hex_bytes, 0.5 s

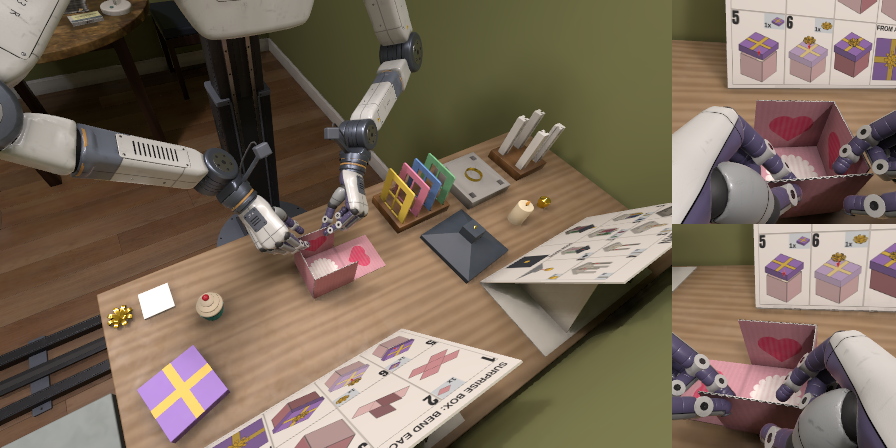R -27 603 411, 61 76 24, 38 0 -93, 11, tips 15 28 125, 15 65 125, 6 44 74, -10 40 66, -22 39 60. L 27 605 437, -57 70 -42, -58 2 81, 0, tips 16 -42 124, 17 -52 125, 7 -45 62, -10 -42 56, -22 -41 51. Camera 687, 6 80 60, 100 -8 0

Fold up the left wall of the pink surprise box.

7FC80B807800800800F957FF85D7FF8077BC7FD800800800800800800800800800800800800800800800FFF800800800800800800800800800800800800800800800
